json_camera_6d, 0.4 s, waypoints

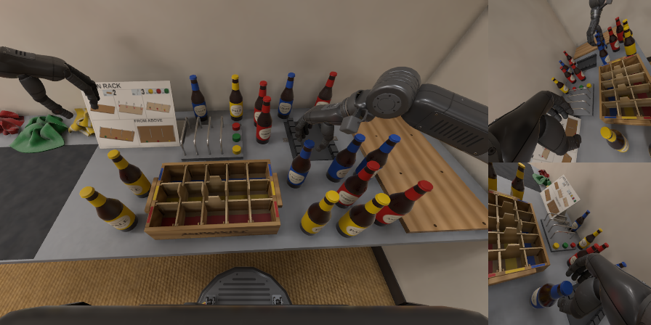R 188 -59 542, 0 61 79, -70 -56 44, 44, tips 15 18 124, 21 76 125, 4 76 125, -13 76 122, -28 79 109. L -379 -127 440, 7 57 82, -82 50 -28, 40, tips 15 -19 125, 21 -74 125, 4 -74 126, -13 -75 122, -28 -76 110. Base. Head 0 52. Camera 1417, 0 -61 -79
{"right": {"position": [0.188, -0.059, 0.542], "rotation": [-0.713, 0.558, -0.424, -0.701, -0.564, 0.437], "gripper": 0.044, "thumb": [0.015, 0.018, 0.124], "index": [0.021, 0.076, 0.125], "middle": [0.004, 0.076, 0.125], "ring": [-0.013, 0.076, 0.122], "little": [-0.028, 0.079, 0.109]}, "left": {"position": [-0.379, -0.127, 0.440], "rotation": [0.568, 0.651, -0.503, -0.820, 0.502, -0.276], "gripper": 0.040, "thumb": [0.015, -0.019, 0.125], "index": [0.021, -0.074, 0.125], "middle": [0.004, -0.074, 0.126], "ring": [-0.013, -0.075, 0.122], "little": [-0.028, -0.076, 0.110]}, "base": [0.000, 0.000, 0.000], "head": [0.001, 0.900]}

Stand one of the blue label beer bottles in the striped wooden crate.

{"right": {"position": [0.190, -0.050, 0.555], "rotation": [-0.710, 0.560, -0.427, -0.704, -0.563, 0.432], "gripper": 0.043, "thumb": [0.015, 0.018, 0.124], "index": [0.021, 0.075, 0.125], "middle": [0.004, 0.076, 0.125], "ring": [-0.013, 0.076, 0.122], "little": [-0.028, 0.078, 0.109]}, "left": {"position": [-0.380, -0.127, 0.440], "rotation": [0.562, 0.653, -0.507, -0.824, 0.494, -0.278], "gripper": 0.040, "thumb": [0.015, -0.020, 0.125], "index": [0.021, -0.074, 0.125], "middle": [0.004, -0.074, 0.126], "ring": [-0.013, -0.075, 0.122], "little": [-0.028, -0.076, 0.110]}, "base": [-0.001, 0.001, 0.000], "head": [-0.002, 0.900]}
